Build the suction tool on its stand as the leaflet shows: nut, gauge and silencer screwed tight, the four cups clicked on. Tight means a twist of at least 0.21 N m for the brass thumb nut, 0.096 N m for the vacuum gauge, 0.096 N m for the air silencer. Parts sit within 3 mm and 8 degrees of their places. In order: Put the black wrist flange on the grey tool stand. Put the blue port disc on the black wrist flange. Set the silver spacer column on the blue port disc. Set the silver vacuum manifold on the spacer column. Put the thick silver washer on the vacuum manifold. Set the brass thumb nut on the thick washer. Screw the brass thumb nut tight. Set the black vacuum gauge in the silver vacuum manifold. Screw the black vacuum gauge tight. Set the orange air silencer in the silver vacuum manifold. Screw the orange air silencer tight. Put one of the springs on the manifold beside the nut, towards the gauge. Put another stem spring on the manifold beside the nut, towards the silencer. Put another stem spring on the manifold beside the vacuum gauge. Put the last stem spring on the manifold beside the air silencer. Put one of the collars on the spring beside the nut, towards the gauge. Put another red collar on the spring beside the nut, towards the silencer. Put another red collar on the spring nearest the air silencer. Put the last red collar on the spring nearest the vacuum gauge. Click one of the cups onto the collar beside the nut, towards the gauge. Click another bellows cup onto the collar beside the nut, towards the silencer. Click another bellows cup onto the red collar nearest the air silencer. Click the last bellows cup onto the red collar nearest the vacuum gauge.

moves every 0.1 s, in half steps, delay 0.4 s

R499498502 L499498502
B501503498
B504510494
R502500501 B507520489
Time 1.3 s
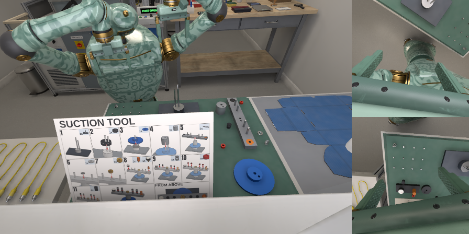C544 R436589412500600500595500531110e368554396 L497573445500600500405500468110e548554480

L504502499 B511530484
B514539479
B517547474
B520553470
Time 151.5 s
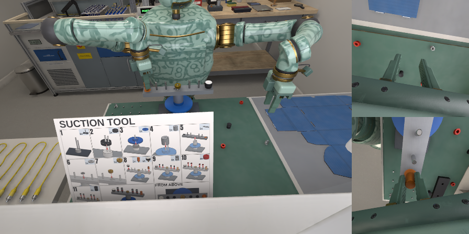C544 R468604405502600499517499402018e394549413 L587615377500600500495500400039e628564436

R501500504503616497500
R501500504503618497500e501506498
R500500506503616497500
R502500507503616497500
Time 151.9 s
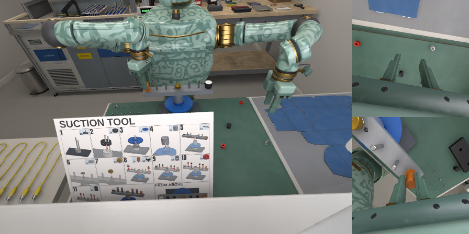C544 R468604405503600498436500423018e394552412 L587615376500600500494500400039e628564436

R502500507506616495500
R502500507504616495500
R505500506504616495500e494510498
R505500506504616495500
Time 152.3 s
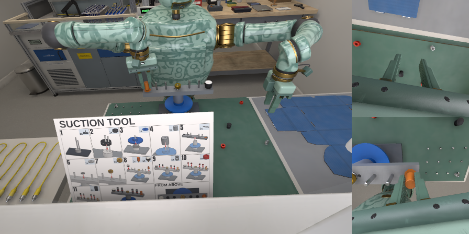C544 R467604405501600497400501499018e394552412 L587615376500600500494500400039e628564436

R505500506502616494500
R505500506501616496500
R505500506501616496500
R505500504501616496500
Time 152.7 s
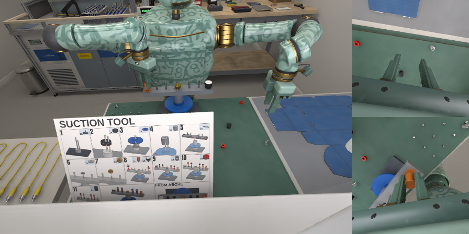C544 R467604405501600499435502576018e394554411 L587615376500600500494500400039e628564436

R505500504501590496500e499508497
R505500504501544496500
hold
hold
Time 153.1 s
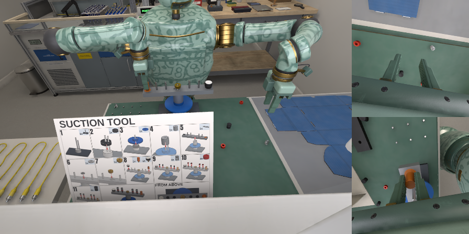C544 R467604405501600499516501599018e394557410 L587615376500600500494500400039e628564436

hold
R505500504499498497510
hold
hold
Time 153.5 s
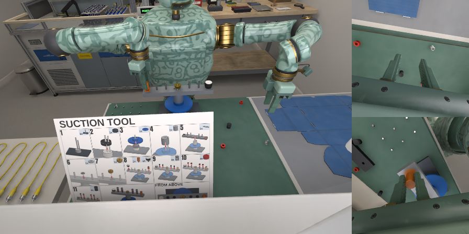C544 R467604405502600499535500594018e394557410 L587615376500600500494500400039e628564435

hold
R498500499500474500500
R500498500500428500500
R499498502497396501500
R499498502496386501500
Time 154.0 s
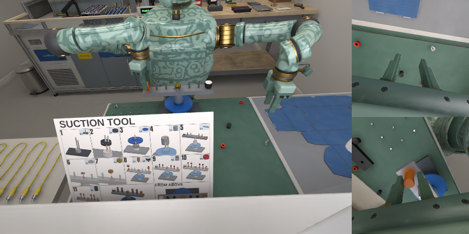C544 R468605405503600498534501594028e394558410 L587615377500600500495500400039e628564436

R499498502497384501500
R500500500497384501500
R500500500497384501500
R500498500496384501500
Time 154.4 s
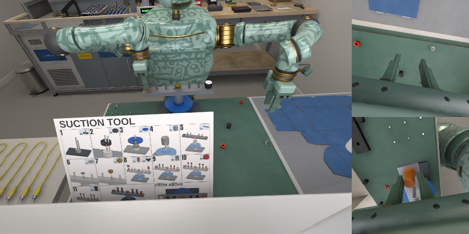C544 R468605405503600499479502598028e394556410 L587615377500600500495500400039e628564435

R499498502496384501500e500484508
R499500502497384501500
R499500502497384501500
R500500500497384501500
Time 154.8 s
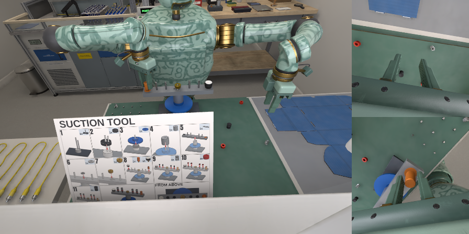C544 R468605405503600499412503547028e394554411 L587615377500600500494500400039e628564435

R500498500496384501500
R499498502496384501500
R499498502497386501500
R499498502497384503500
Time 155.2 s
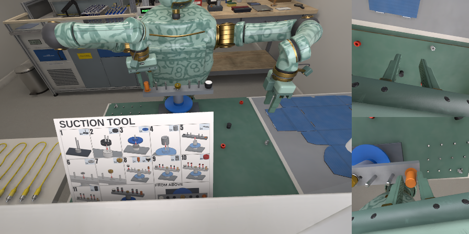C544 R468605405503600499407502463028e394552412 L587615377500600500495500400039e628564436

R500500500497384501500
R500500500497384501500
R500498500497384501500
R499498502497384501500e500488506
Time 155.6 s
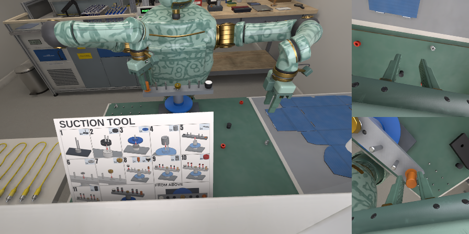C544 R468605405503600499468500405028e394551413 L587615377500600500494500400039e628564436

R499500502497386501500
R499498502497386501500
R499500502497384501500
R500500500497384501500
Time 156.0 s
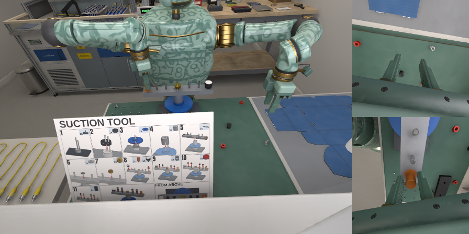C544 R468604405503600499552497415028e394549414 L587615377500600500494500400039e628564436

R500498500497384501500
R499498502497384503500
R499500502497410501472
R502500501498456499500
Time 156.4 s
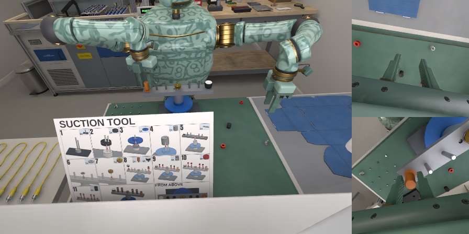C544 R468605405503600499599497484028e394549414 L587615377500600500495500400039e628564436

R500498500
hold
R503498503500526500500
R503498503503572499500e502496501
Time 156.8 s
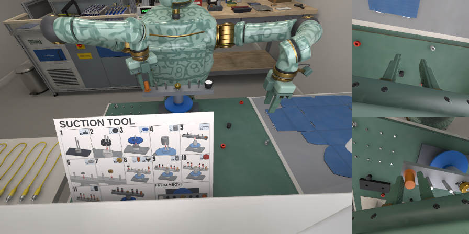C544 R467605405503600499585498553020e394548414 L587615377500600500494500400039e628564436

R503498503503606497500
R503498503503618497500
R503498503503618497500
R503498503504616495500
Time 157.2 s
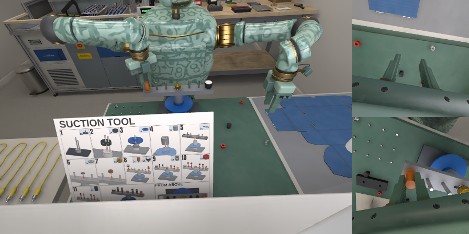C544 R467605405502600498590499543019e394548414 L587615376500600500494500400039e628564436

R503498503504616495500
R501498503502618494500e496508501
R501498503502618494500
R501498503501618496500
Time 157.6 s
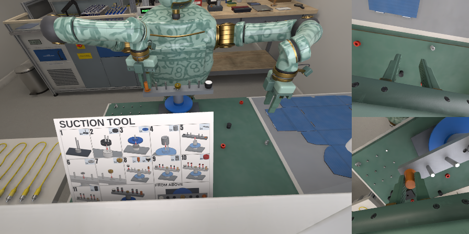C544 R468605405501600498591498460019e395548413 L587615376500600500494500400039e628564436

R501498503501618496500
R501498503501616496500e498506499
R501498503501618496500
R501498504503618497500
